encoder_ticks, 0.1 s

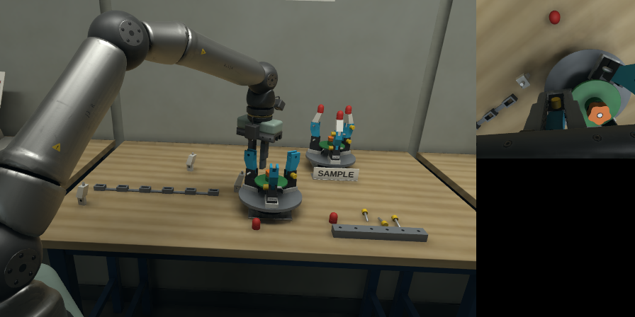R joints -28 42 -31 74 21 70 -17, 645 106 110, 0 0 -100, 24 -97 0, 22. Torso joints 462. Base. Camera 19 -498 465, 63 68 -37, 74 -67 3
1729,2524,1698,2887,2292,2844,1852,22,462,0,0,2048

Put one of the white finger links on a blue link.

1730,2523,1699,2870,2289,2861,1853,22,462,0,0,2048
